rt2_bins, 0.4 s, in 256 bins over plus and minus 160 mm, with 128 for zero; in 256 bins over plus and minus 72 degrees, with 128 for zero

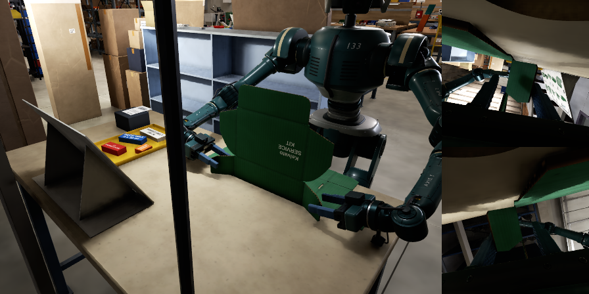R 539 -161 49, -9 96 -25, -100 -9 1, 58. L 540 194 47, -7 -96 -26, 100 -7 -1, 58. Base. Camera 1195 443 527, -66 -61 -43, -67 74 -1

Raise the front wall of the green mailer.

0 115 87 140 121 118 131 101 111 166 142 135 119 126 121 128 128 128
